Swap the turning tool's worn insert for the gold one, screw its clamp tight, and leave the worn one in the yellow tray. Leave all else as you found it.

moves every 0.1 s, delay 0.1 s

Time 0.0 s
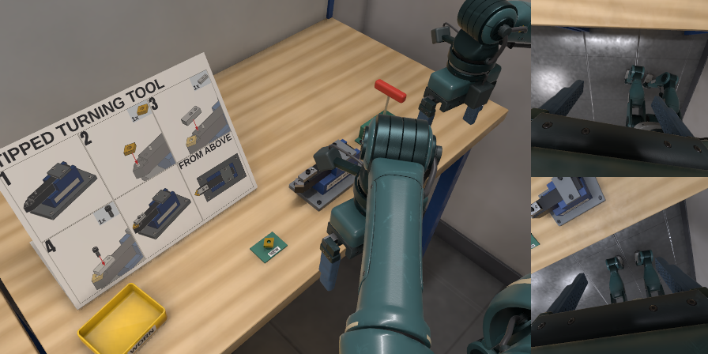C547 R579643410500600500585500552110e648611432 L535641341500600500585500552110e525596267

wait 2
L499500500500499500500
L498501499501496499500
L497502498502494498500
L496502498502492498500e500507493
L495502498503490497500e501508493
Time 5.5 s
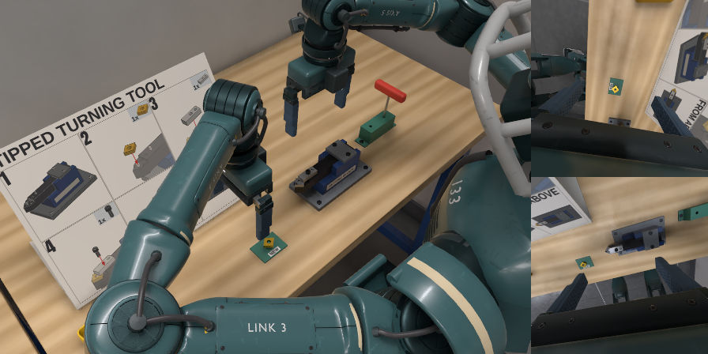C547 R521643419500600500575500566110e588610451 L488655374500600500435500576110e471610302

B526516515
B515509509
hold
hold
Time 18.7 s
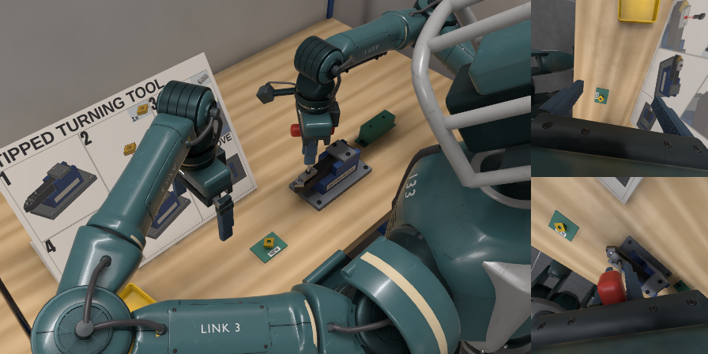C547 R522665416500600500492500600017e580622464 L477655373500600500432500573110e460610301

R500498501500544500500
R500500501500552500500e503491500
R500500501500553500500
R501499501500553500500
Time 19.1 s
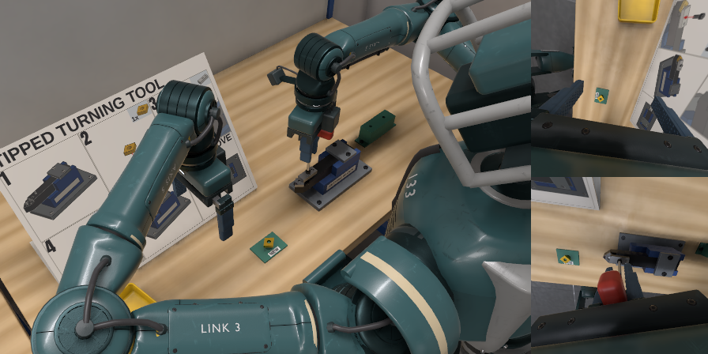C547 R522664417500600500562500578017e580618463 L477655373500600500432500573110e460610301

R501499500500553500500
R501499500500553500500
R501500500500554500500e503490499
R501500500500554501500
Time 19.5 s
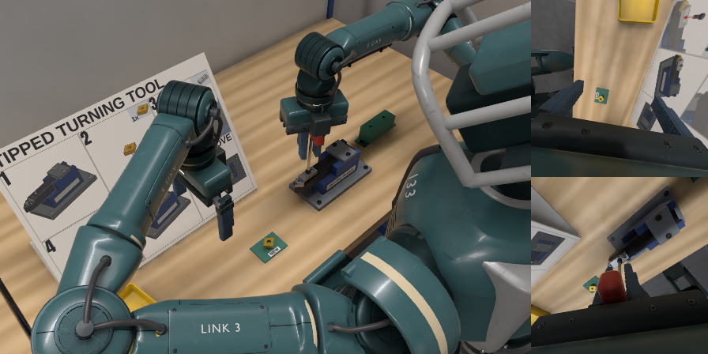C547 R523664417500600500600500509017e581615463 L477655373500600500432500573110e460610301

R501500499500553501500
R501500499500553500500
R501500499500553500500
R500500499500553500500e502487497
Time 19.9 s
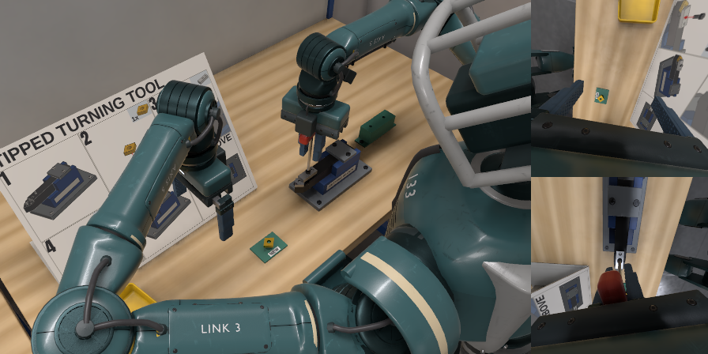C547 R523664416500600500575500434017e582611463 L477655373500600500432500573110e460610301

R500499499499554500500
R500499499500554500500
R501500499500553500500
R500500499500553500500
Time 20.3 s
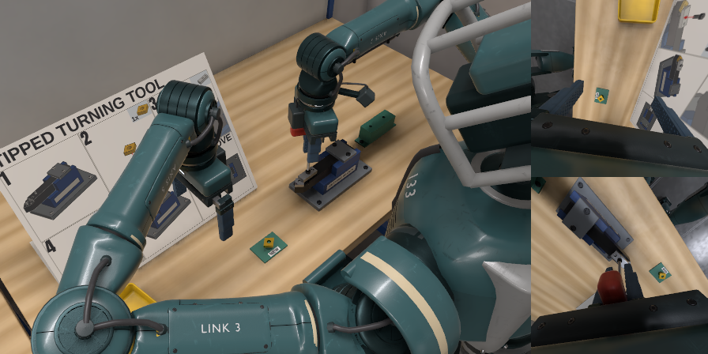C547 R523664416500600500513500401017e583607462 L477655373500600500432500573110e460610301

R499500499500554500500
R499500499500553500500
R500500500500553500500e502485494
R500500500500554500500
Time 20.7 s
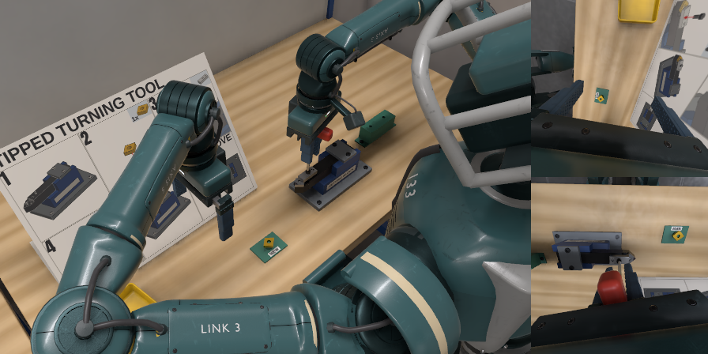C547 R523664416500600500430500429017e584601459 L477655373500600500432500573110e460610301

R499499500500554500500
R499499500500553500500
R499500500500553500500
R499500500500553500500
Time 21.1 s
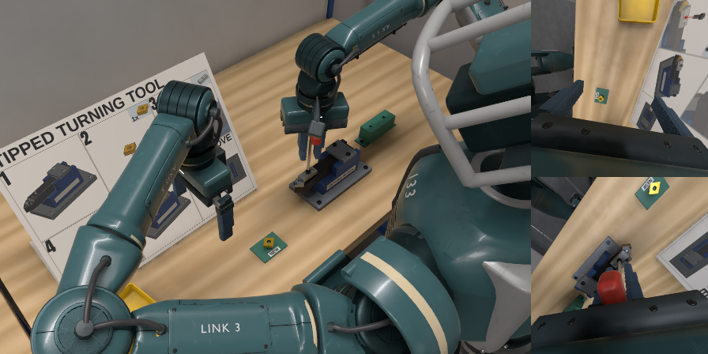C547 R523664416500600500400500492017e584597457 L477655373500600500432500573110e460610301

R499500500500550500500
R499500500500531500500
R500499500500511500500
hold
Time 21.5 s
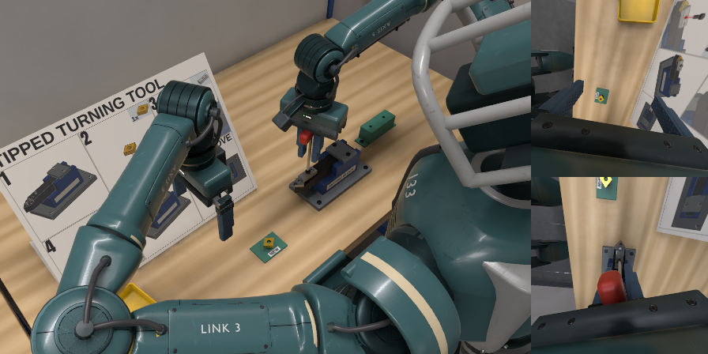C547 R522664416500600500413500548017e584592454 L477655373500600500432500573110e460610301

R500500500
hold
R500502500
R500503500
R500504499
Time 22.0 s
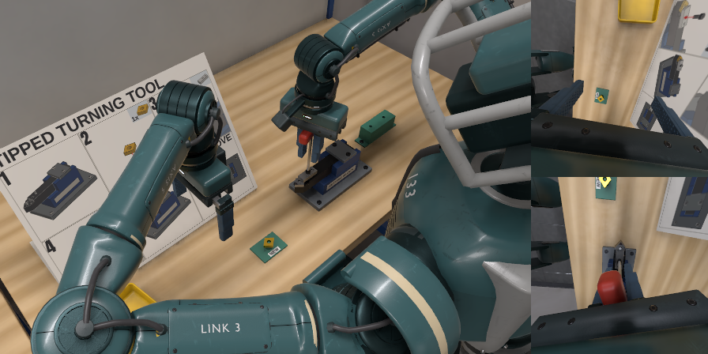C547 R522665416500600500413500548017e584592455 L477655373500600500432500573110e460610301

R500505499500496500500
R500504499500477500500
R500502500499457500500
R501502500499448500500e500512507
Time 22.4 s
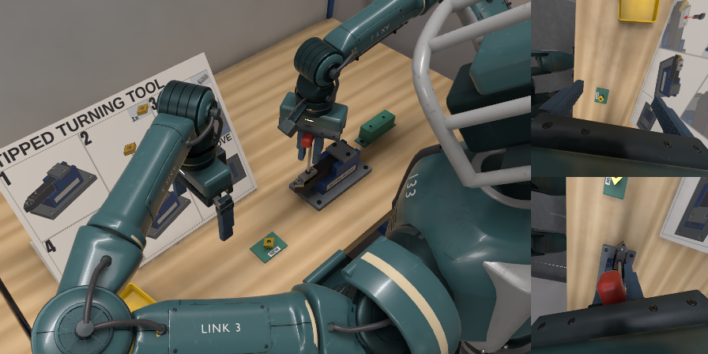C547 R522666416500600500401500517017e584595456 L477655373500600500432500573110e460610301

R501502500499446501500
R501502500500445501500
R500502500500445500500
R500502501500445500500
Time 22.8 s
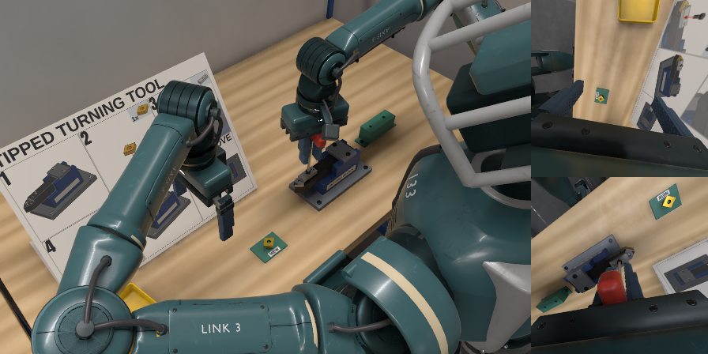C547 R523665416500600500414500448017e584599458 L477655373500600500432500573110e460610301

R500502501500445500500
R500502501500446500500
R499502501500446500500e500511505
R499502501499445500500
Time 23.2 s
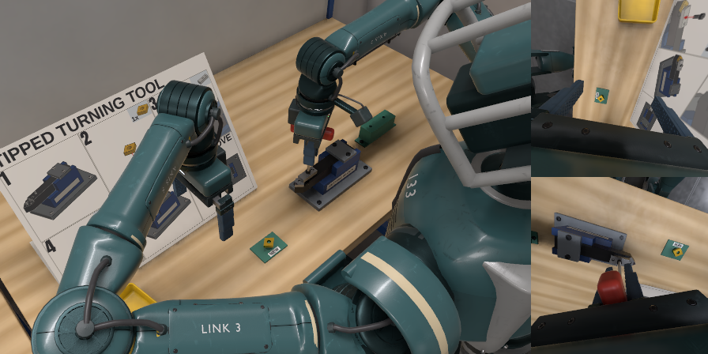C547 R523665416500600501490501401017e583606461 L477655373500600500432500573110e460610301

R499502501499445501500
R499502501499445501500
R499502501500445501500e500509503
R498502501500445500500
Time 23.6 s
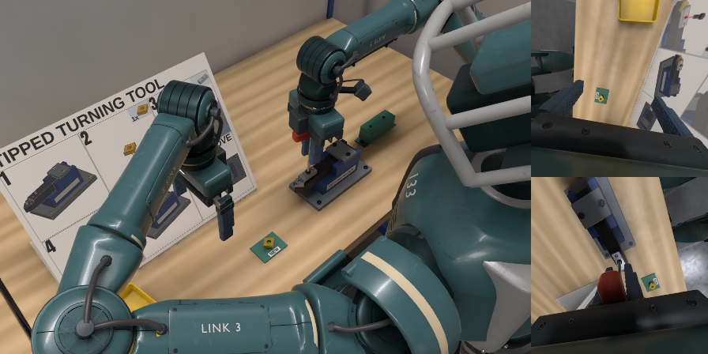C547 R523665416500600500558500418017e583610462 L477655373500600500432500573110e460610301

R498502500500446500500
R498502500500446500500
R498502500499445500500
R498502500499445500500
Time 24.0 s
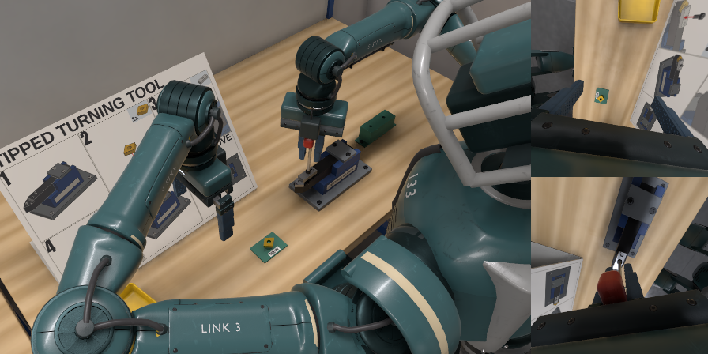C547 R523665417501600500600499497017e581615463 L477655373500600500432500573110e460610301

R499502500500445501500e499507501
R499502500500445501500
R499502500500445500500
R499502499500445500500
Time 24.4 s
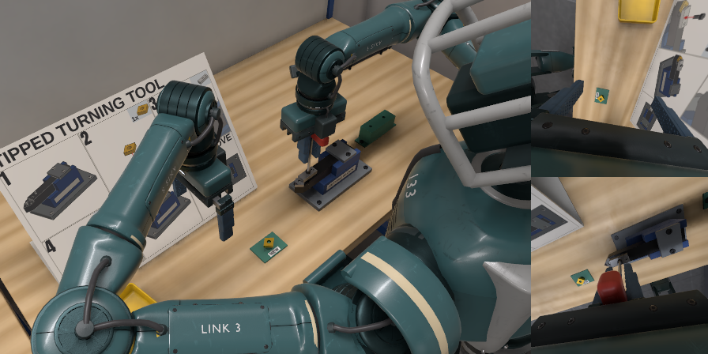C547 R523665416500600500577500563017e581617464 L477655373500600500432500573110e460610301

R499502499500445500500
R499502499500446500500e498506500
R499502499500450500500
R499499500500471500500
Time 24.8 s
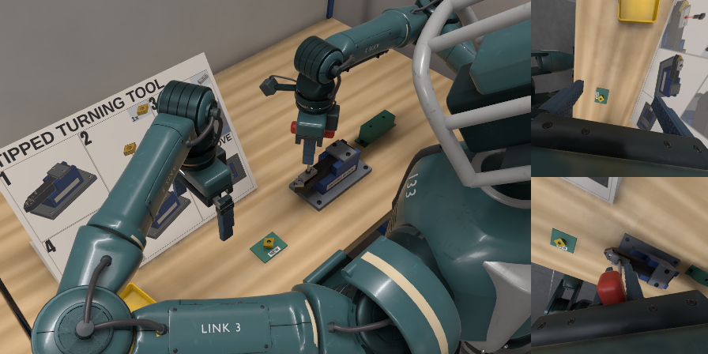C547 R522665416500600500499500600017e579621463 L477655373500600500432500573110e460610301

R499496500499497500500
R499495501500524501500
R500497501500544501500
R501499501500552500500
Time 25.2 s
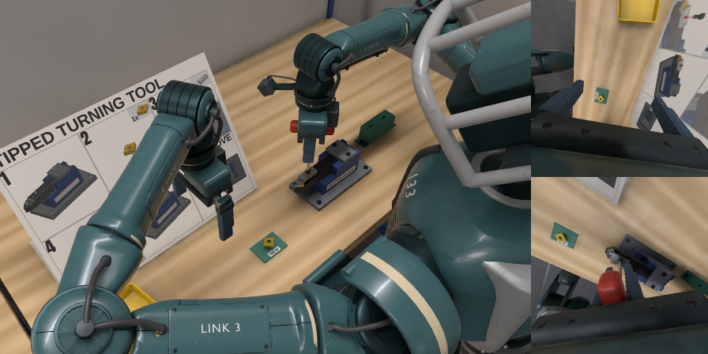C547 R522664416500600500517500599017e580620463 L477655373500600500432500573110e460610301

R501500501500553500500e504490500
R501500501500553500500
R501500500500553500500
R501500500500553500500
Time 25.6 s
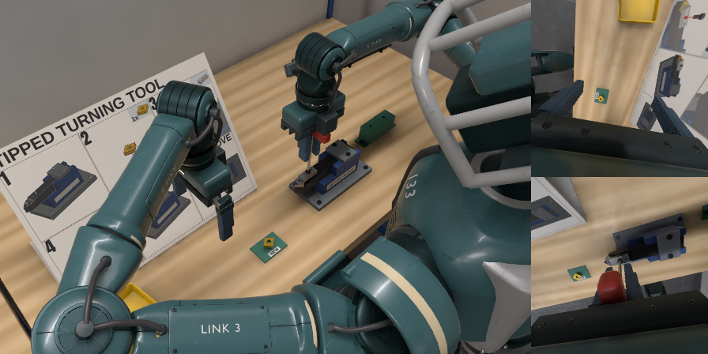C547 R523664417500600500583500556017e581617463 L477655373500600500432500573110e460610301

R500500500500553500500
R500500500499554500500e503490499
R501500500500554500500
R501500500500553500500
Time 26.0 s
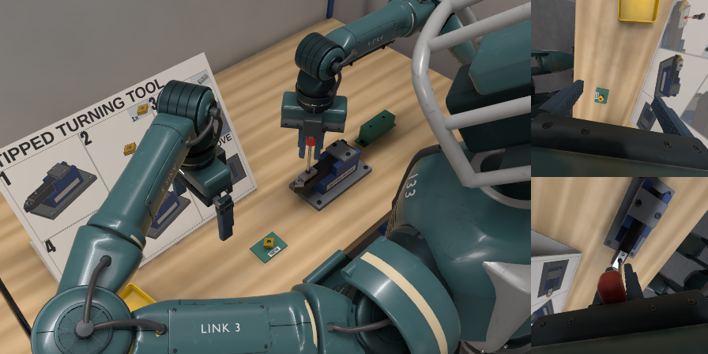C547 R523664417500600500598500478017e582613463 L477655373500600500432500573110e460610301

R501500499500553500500
R500499499500554500500
R500499499500554500500e502487496
R500499499500553500500
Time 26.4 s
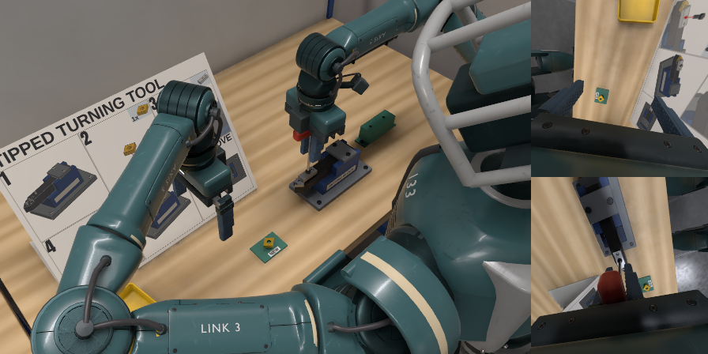C547 R523664416500600500542500409017e583608462 L477655373500600500432500573110e460610301

R500500499500553500500
R500500499500553500500
R500499499500553500500
R500499499500553500500e501486494
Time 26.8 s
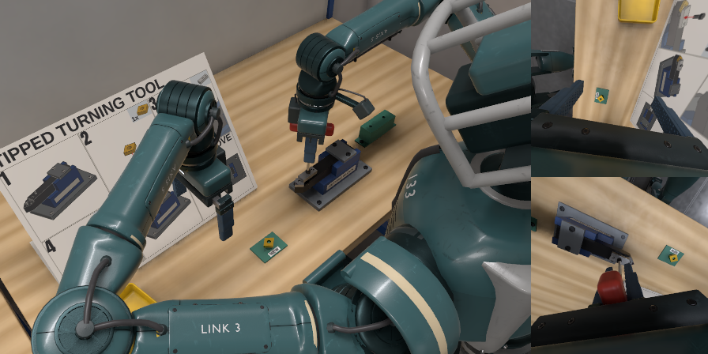C547 R523664416500600500473500404017e583604460 L477655373500600500432500573110e460610301

R500500500500554500500
R499500500500554500500
R499500499500554500500
R499500499500553500500
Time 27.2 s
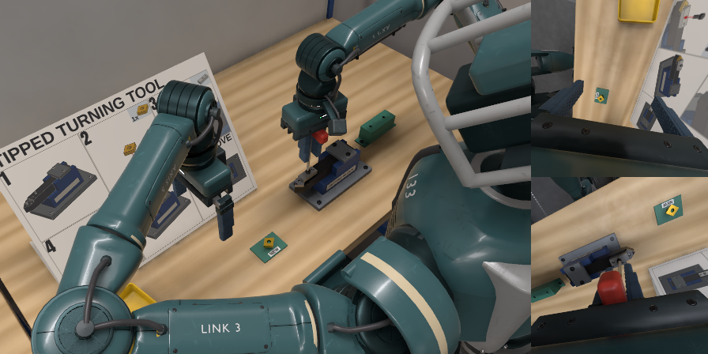C547 R523664416500600500411500454017e584599458 L477655373500600500432500573110e460610301

R499500500500553500500e501484491
R499500500500553500500
R500499500500550500500
R500499500500531500500
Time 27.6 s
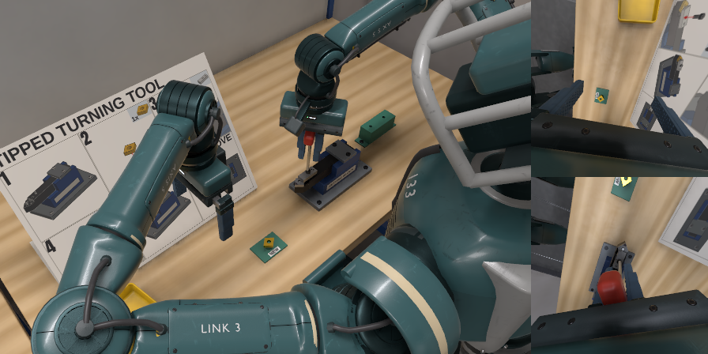C547 R522664416500600500408500540017e585591454 L477655373500600500432500573110e460610301

R500500500500511500500
hold
hold
R501501500
R501503500
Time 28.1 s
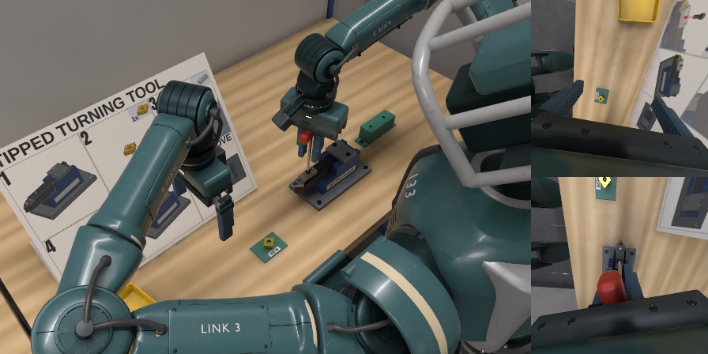C547 R522664416500600500413500549017e585590453 L477655373500600500432500573110e460610301

R500504500
R500504500500496500500
R501503500500477500500
R501502500499457500500
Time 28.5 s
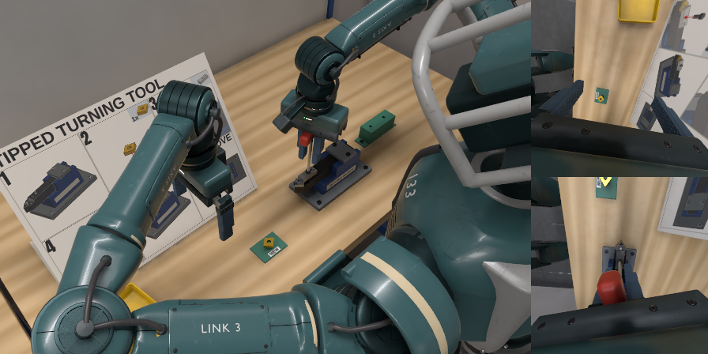C547 R523665416500600501412500547017e584591453 L477655373500600500432500573110e460610301

R501502501499448500500
R501502501500445500500
R501502500500445500500
R500503501500445500500e498512506
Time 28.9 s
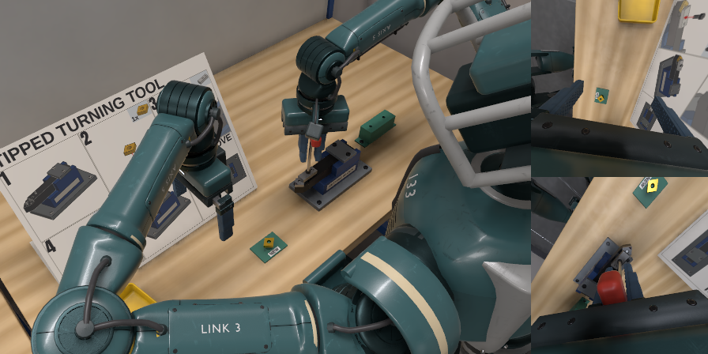C547 R523665416500600500406500467017e584598458 L477655373500600500432500573110e460610301

R500503501500445500500
R500503501500446500500
R500503501500446500500
R500503501500445500500
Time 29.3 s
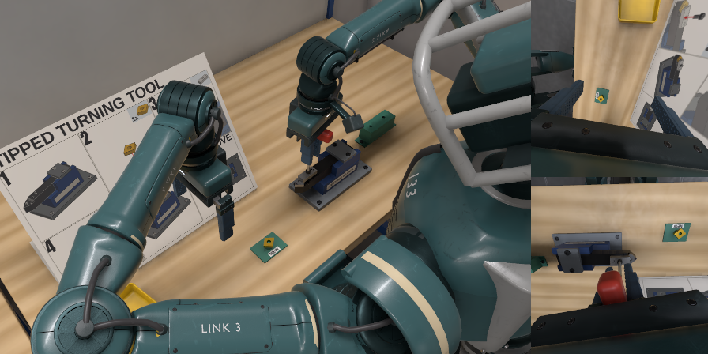C547 R523665416500600500460500408017e583603460 L477655373500600500432500573110e460610301

R500502501500445500500
R499502501499445500500
R499502501499445500500e499511503
R499502501500446500500
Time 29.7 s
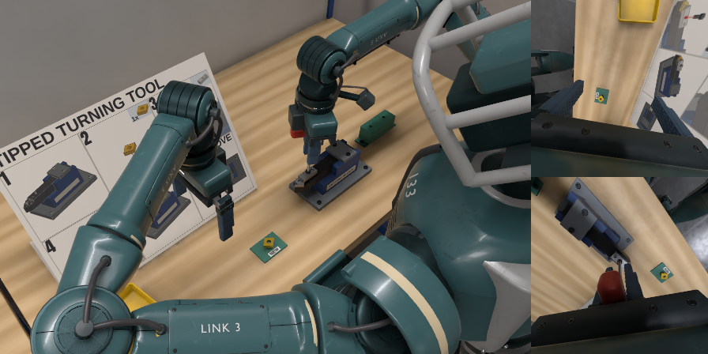C547 R523665416500600500530500405017e583608462 L477655373500600500432500573110e460610301

R499502501500446500500
R499503501500445500500
R499503500500445500500
R499503500500445500500e499508502
